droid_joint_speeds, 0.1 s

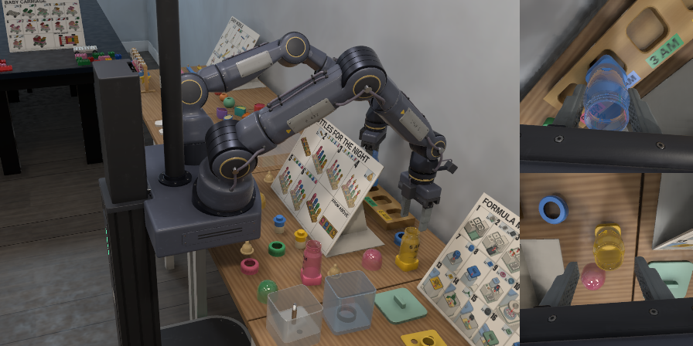R joints 9 49 -2 82 -25 48 3, 546 -287 150, 0 0 -100, 7 -100 0, 65. L joints -6 74 6 50 -29 63 -27, 642 90 121, 0 0 -100, -77 -64 0, 48. Torso joints 595. Base. Camera -307 -1322 954, 32 82 -47, 93 -35 3

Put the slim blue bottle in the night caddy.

[0.12, 0.23, -0.04, -0.04, -0.04, -0.22, -0.05, 0.41, -0.02, 0.17, -0.01, -0.17, 0.00, 0.00, 0.00, 0.64, -0.001, 0.000, 0.000, 0.00]
